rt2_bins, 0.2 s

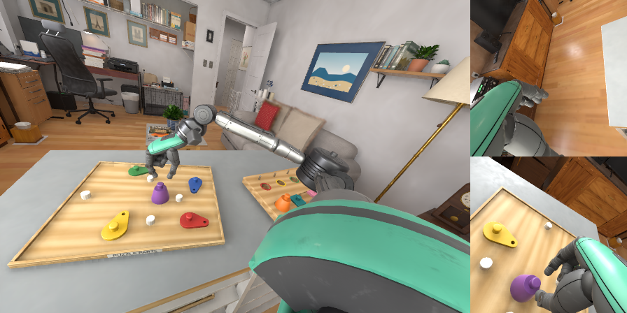R 523 -295 107, -1 0 -100, 73 68 0, 13, tips 15 27 124, 15 66 126, 6 43 74, -9 40 66, -22 39 60. L 448 220 385, 0 0 -100, -100 0 0, 96, tips 15 12 123, 21 -106 124, 4 -106 125, -13 -107 122, -28 -104 102. Base. Head -55 20. Camera 179 -76 416, 43 -77 -47, -79 -57 21

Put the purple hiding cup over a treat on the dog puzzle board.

0 131 131 125 128 128 127 221 128 128 128 128 128 128 128 128 128 128 128 128 128 128 128 128 128 128 128 128 128 0 128 128 128 128 128 128 128 128 128 128 128 128 128 128 128 128 128 128 128 128
